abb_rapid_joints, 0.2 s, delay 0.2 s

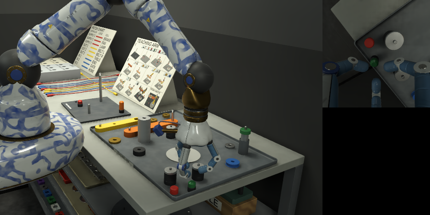R joints 13 45 -39 102 37 47 -101, 414 -312 56, -1 0 -100, 86 51 -1, 33, tips 0 -25 132, 21 12 132, -21 12 132. Torso joints 589. Base. Camera -49 -956 499, 47 82 -32, 87 -49 3
MoveAbsJ [12.7,45.1,-38.8,101.8,37.0,47.0,-100.5], vmax, fine, tool0;
g_MoveTo 32.6;
Set_thumb [0.0,-24.7,132.5];
Set_index [20.8,11.8,132.3];
Set_middle [-21.0,12.2,132.5];
Set_torso [589.5];
Set_base [0.0,0.0,0.0];

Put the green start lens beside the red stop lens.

MoveAbsJ [13.3,45.8,-38.1,101.6,37.5,46.1,-101.0], vmax, fine, tool0;
g_MoveTo 32.9;
Set_thumb [0.0,-24.5,132.3];
Set_index [20.6,11.2,131.9];
Set_middle [-21.2,12.4,132.6];
